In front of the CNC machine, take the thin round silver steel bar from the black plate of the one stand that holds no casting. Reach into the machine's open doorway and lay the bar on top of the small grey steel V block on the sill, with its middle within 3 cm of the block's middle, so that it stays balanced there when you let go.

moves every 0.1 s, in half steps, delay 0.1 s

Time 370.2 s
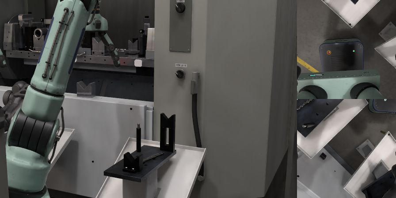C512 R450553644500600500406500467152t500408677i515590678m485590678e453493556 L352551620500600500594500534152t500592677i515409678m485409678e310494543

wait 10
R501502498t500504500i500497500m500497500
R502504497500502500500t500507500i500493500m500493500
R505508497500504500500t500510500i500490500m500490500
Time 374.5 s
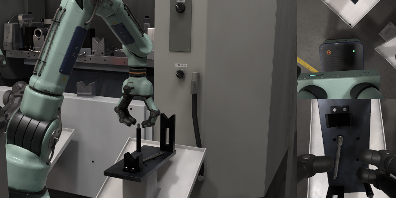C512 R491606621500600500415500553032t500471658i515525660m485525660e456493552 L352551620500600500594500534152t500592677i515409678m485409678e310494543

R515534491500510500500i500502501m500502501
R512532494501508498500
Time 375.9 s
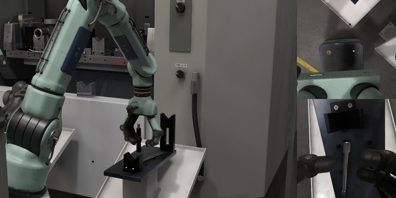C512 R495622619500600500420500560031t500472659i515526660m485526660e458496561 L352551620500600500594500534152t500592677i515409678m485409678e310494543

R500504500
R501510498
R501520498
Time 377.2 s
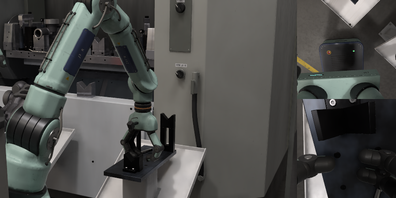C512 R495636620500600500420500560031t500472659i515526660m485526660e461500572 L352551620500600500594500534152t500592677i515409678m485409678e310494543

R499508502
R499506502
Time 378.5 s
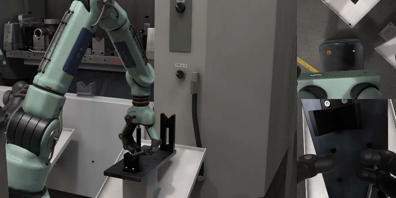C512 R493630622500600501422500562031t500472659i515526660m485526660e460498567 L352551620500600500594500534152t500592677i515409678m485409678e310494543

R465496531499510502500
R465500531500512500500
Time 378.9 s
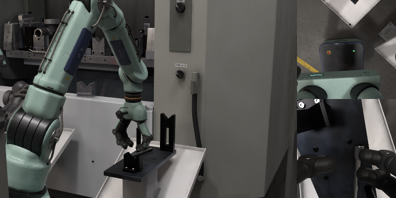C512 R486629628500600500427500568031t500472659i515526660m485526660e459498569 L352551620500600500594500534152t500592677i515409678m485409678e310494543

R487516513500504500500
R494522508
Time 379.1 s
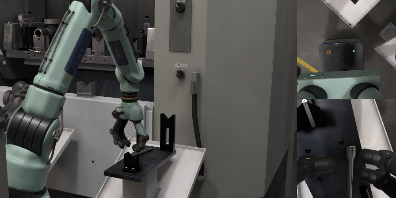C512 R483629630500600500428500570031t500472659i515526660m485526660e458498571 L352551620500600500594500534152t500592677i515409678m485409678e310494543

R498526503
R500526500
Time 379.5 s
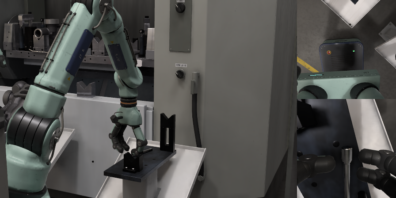C512 R483635631500600500429500571031t500472659i515526660m485526660e459500576 L352551620500600500594500534152t500592677i515409678m485409678e310494543

R500514500
R500510500
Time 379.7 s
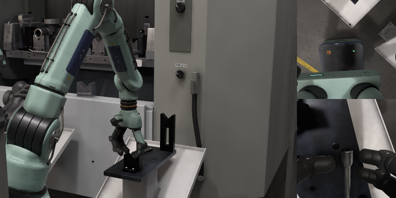C512 R483637631500600500429500571031t500472659i515526660m485526660e459501577 L352551620500600500594500534152t500592677i515409678m485409678e310494543

R500508500
hold
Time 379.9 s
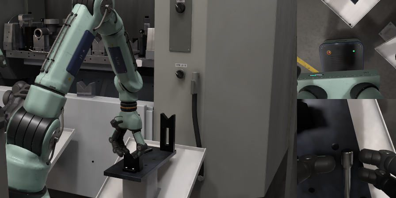C512 R483638631500600500429500571031t500472659i515526660m485526660e459501578 L352551620500600500594500534152t500592677i515409678m485409678e310494543

R500502500
hold
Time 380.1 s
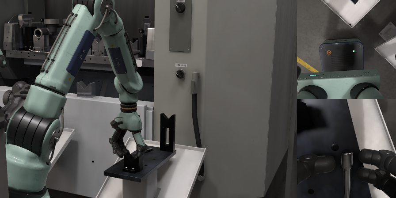C512 R483639631500600500429500571031t500472659i515526660m485526660e459502578 L352551620500600500594500534152t500592677i515409678m485409678e310494543

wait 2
Rt500504500i500497500m500497500
Rt500506500i500495500m500495500
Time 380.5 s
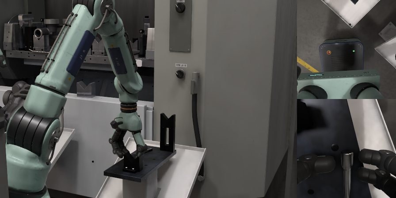C512 R483639631500600500429500571031t500472659i515526660m485526660e459502578 L352551620500600500594500534152t500592677i515409678m485409678e310494543

hold
Ri500495500m500495500
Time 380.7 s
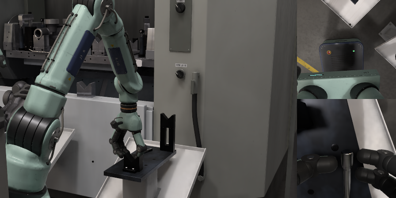C512 R483639631500600500429500571024t500477659i515523660m485523660e459502578 L352551620500600500594500534152t500592677i515409678m485409678e310494543

Rt500502500i500495500m500495500
Rt500502500i500495500m500495500
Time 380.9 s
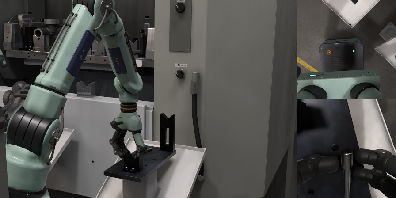C512 R483639631500600500429500571020t500478659i515521660m485521660e459502578 L352551620500600500594500534152t500592677i515409678m485409678e310494543

Rt500503500i500495500m500495500
Rt500504500i500495500m500495500
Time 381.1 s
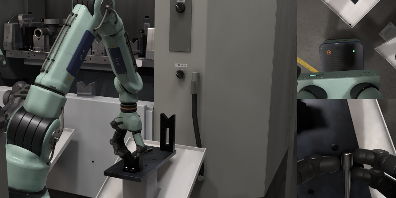C512 R483639631500600500429500571016t500479659i515518660m485517660e459502578 L352551620500600500594500534152t500592677i515409678m485409678e310494543

Rt500504500i500495500m500495500
Rt500499500i500501500m500495500
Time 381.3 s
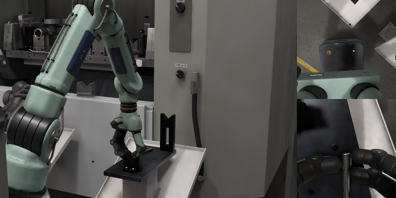C512 R483639631500600500429500571011t500481659i515515660m485515660e459502578 L352551620500600500594500534152t500592677i515409678m485409678e310494543

Rt500500499i500499499m500500499
Rt500505497i500496498m500497498
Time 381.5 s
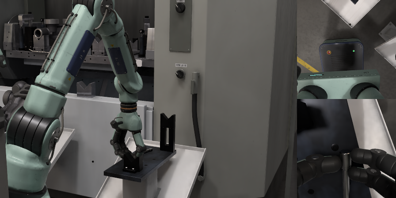C512 R483639631500600500429500571011t500480659i515515660m485513660e459502578 L352551620500600500594500534152t500592677i515409678m485409678e310494543

Rt500511494i500491496m500494496
Rt500513492i500489494m500491495
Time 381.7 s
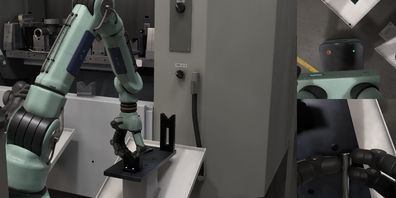C512 R483639631500600500429500571010t500482658i515515660m485513660e459502578 L352551620500600500594500534152t500592677i515409678m485409678e310494543

Rt500512493i500490495
Rt500513493i500489495m500490495
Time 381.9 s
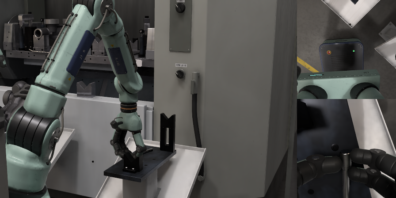C512 R483639631500600500429500571009t500482658i515514660m485513659e459502578 L352551620500600500594500534152t500592677i515409678m485409678e310494543

hold
hold
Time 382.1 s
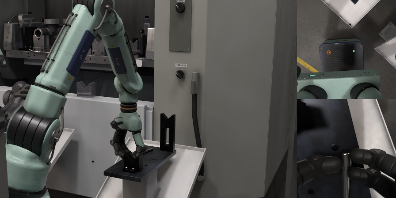C512 R483639631500600500429500570009t500482659i515514660m485513660e459502578 L352551620500600500594500534152t500592677i515409678m485409678e310494543

R500498500
R500494500
R501488498
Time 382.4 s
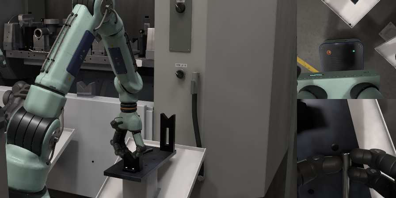C512 R483639631500600500429500571009t500482659i515514660m485513660e459502578 L352551620500600500594500534152t500592677i515409678m485409678e310494543

R501484498
R501484498
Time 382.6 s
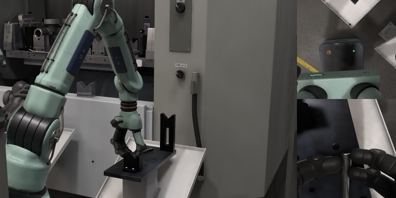C512 R483637631500600500429500571009t500482659i515514660m485513660e459501577 L352551620500600500594500534152t500592677i515409678m485409678e310494543

R498482499
R498480499
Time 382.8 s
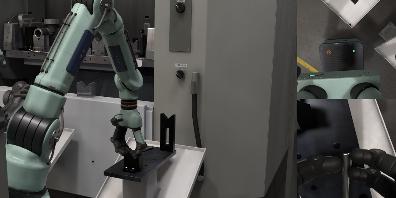C512 R483636631500600500429500571009t500482659i515514660m485513660e459501576 L352551620500600500594500534152t500592677i515409678m485409678e310494543

R500478500
R499480502
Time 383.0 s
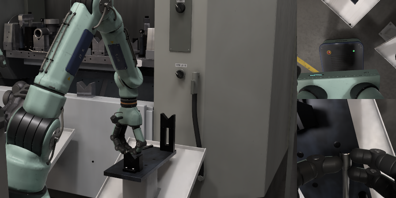C512 R483633631500600500429500571009t500482659i515514660m485513660e459500575 L352551620500600500594500534152t500592677i515409678m485409678e310494543

R499480502
R500482500
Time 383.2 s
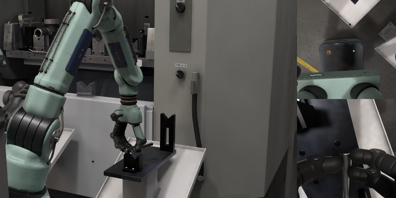C512 R483631631500600500429500571009t500482659i515514660m485513660e458499573 L352551620500600500594500534152t500592677i515409678m485409678e310494543

R502484501
R502490501
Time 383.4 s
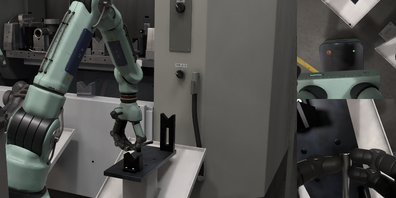C512 R483630631500600500429500571009t500482659i515514660m485513660e458499572 L352551620500600500594500534152t500592677i515409678m485409678e310494543

hold
hold
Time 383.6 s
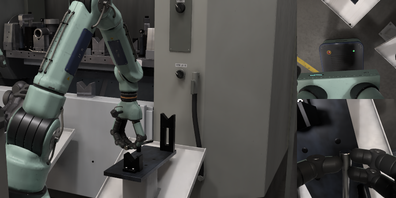C512 R483629631500600500429500570009t500482659i515514660m485513660e458498571 L352551620500600500594500534152t500592677i515409678m485409678e310494543

hold
R500496500 L500496500
R500488500e500488497 L500488500e500490500
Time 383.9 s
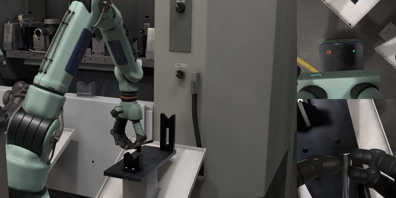C512 R483629631500600500429500571009t500482659i515514660m485513660e458498571 L352551620500600500594500534152t500592677i515409678m485409678e310494543

R500476500e501476498 L500478500e500476500
R498464499e500462500 L498466499e498462499
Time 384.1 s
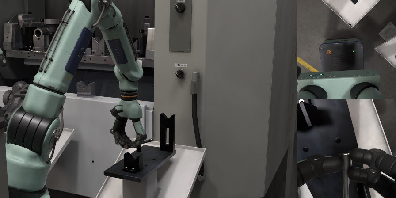C512 R483627631500600500429500570009t500482659i515514660m485513660e458498571 L353549620500600500594500534152t500592677i515409678m485409678e310493543

R498456499e500456497 L498456499e500458500
R500446500e499454492 L500446500e502456501
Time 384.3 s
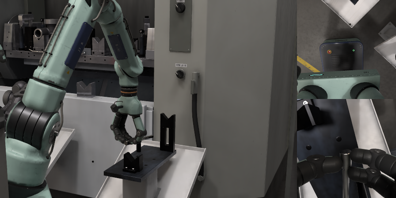C512 R483623631500600500429500571009t500482659i515514660m485513660e458494571 L352545620500600500594500534152t500592677i515409678m485409678e310490543

R501446498e499454492 L500448500e502458501
R500452500e500456497 L500454500e502458501
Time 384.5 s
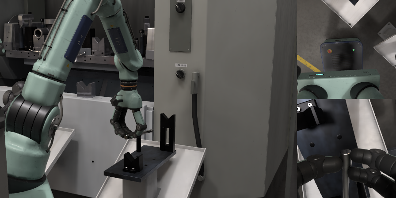C512 R483617631500600500429500571009t500482659i515514660m485513660e458489570 L352539620500600500594500534152t500592677i515409678m485409678e310485543

R500458500e500458500 L500458500e500458500
R500458500e500458500 L500458500e500458500
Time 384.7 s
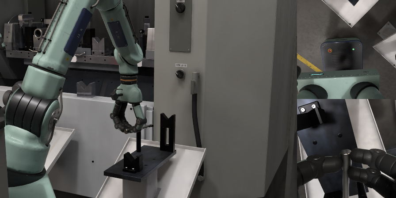C512 R483612631500600500429500571009t500482659i515514660m485513660e458484570 L352535620500600500594500534152t500592677i515409678m485409678e310481543

R500460500e499458502 L500460500e500458500
R500458500e500458500 L498458499e500458500
